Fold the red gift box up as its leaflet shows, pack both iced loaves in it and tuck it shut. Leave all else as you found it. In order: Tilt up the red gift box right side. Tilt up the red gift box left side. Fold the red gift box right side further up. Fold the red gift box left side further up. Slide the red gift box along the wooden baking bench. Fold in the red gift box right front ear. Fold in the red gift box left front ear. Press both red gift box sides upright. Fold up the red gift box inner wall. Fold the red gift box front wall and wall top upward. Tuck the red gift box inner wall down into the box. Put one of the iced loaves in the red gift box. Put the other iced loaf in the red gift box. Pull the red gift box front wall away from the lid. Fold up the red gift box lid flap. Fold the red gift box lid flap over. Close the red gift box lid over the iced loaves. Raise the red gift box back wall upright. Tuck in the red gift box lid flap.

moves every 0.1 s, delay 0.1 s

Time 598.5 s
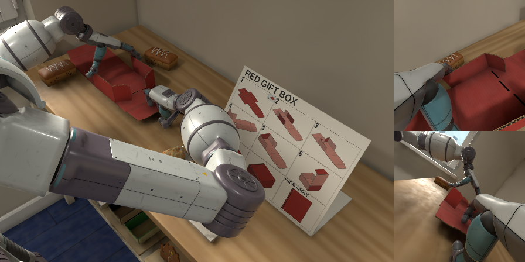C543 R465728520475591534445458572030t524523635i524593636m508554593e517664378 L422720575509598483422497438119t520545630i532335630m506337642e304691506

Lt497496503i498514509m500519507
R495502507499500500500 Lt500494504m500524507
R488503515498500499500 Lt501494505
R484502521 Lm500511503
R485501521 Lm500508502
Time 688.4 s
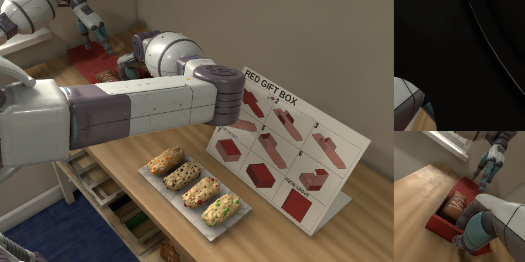C543 R442717544500600500440500580009t521543654i530572655m506573655e511635428 L407704588516598487424520562085t521514652i521370653m508446593e314670528

Ri500499499m500495500
Rt501510497i500493497m500498499
Rt502523492i499486494m500495497
Rt504533486i499479491m501492495
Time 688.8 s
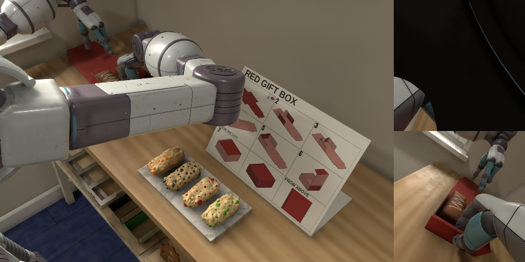C543 R442717544500600500440500580006t521544654i530570655m506570655e511635428 L407705588516598487424520562085t521514652i521370653m508446593e314670528

R501500500t504533486i499478491m501490495
Ri499477490
L500500500
hold
Ri497478490
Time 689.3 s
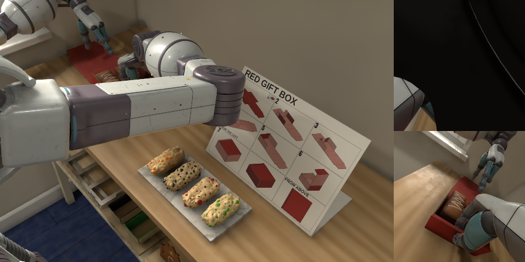C543 R442717544500600500440500580004t522546653i532569655m506570654e512635427 L407704588516598487424520562085t521514652i521370653m508446593e314670528

hold
R500500499 Lt500493502i500502501
R503500496 Lt500489502i500505502
R508500491e506496492 Lt500487501i500508502
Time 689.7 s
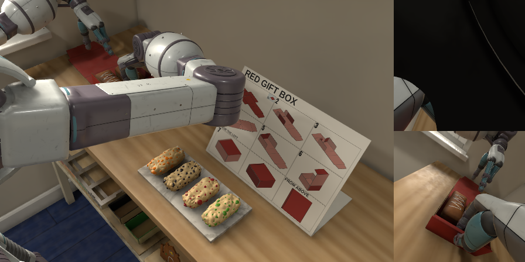C543 R442717544500600501440500580004t520546653i527569655m506570654e512635427 L407704588516598487424520562081t522511653i522372653m508446593e314670528

R514500484500499500500e510495485 Lt500488500i500510501
R518499479e513496479 Lt500490500i500509500
R522500473499498500500e516497473 Lt500491500i500507499
R524500470e517497470 Lt500491499i500507499
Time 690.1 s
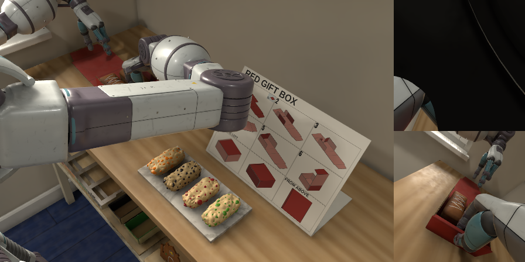C543 R448717537500600501439499579003t520546653i526569655m506570654e515634421 L407705588516598487424521562059t522495653i522385655m508446593e314669528

R526500469500498500500e517496467 Lt500490494i500509500
R527500469500498500500e516496466 Lt502489486i500510496
R527499468499498500500e515496466 Lt502490483i501510490
R527500468499498500500e514497467 Lt501495489i502510485
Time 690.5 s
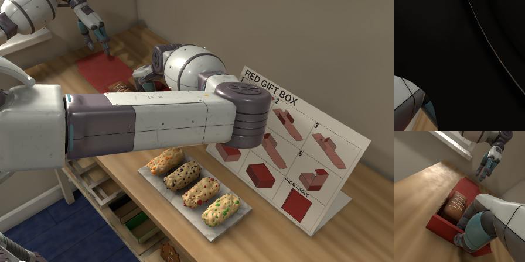C543 R459717524500600501437499577003t520546653i526569655m506570654e522633408 L407704588516598487424521562039t523481644i522397653m508446593e314669528

R526500469499498500500e512497467 Lt501497494i501504492
R525500470499497500500e510497468 Lt500499498i501504492
R523500473e508496471 Li501502495
R520500476500498500500e507497475
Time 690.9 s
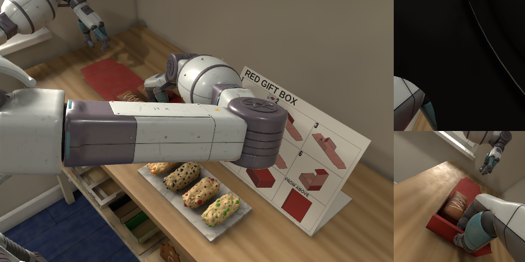C543 R470717511500600501434500575003t520546653i526569655m506570654e528631394 L407704588516598487424521562030t524477635i524406639m508446593e314669528

R517500481e505497480
R513501485499499500500
R509500490
R506500493
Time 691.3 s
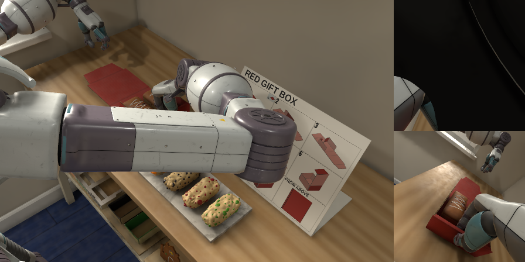C543 R476717503500600501433500574003t520546653i526569655m506570654e530630384 L407704588516598487424520562030t524477635i524407636m508446593e314669528

hold
hold
hold
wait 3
L501499499
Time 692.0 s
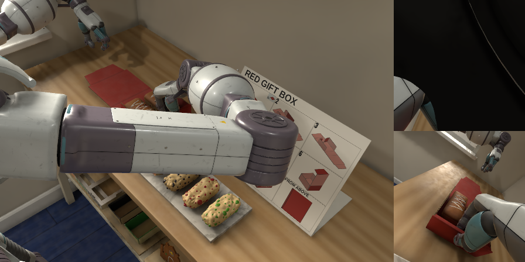C543 R477717502500600500433500574003t520546653i526569655m506570654e530630383 L407705588516598487424520562030t524477635i524407636m508446593e314669528

hold
hold
R501501500501500501500 L500501500
R501502499504500503500 L500508502499501499500
